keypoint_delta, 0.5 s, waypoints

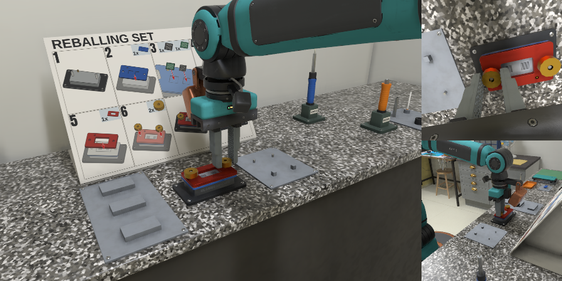R 18 272 543, 0 100 0, -87 0 -49, 24. Camera 1228, -1 40 92, 100 3 0

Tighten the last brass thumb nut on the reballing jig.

R500500499478500467523500535
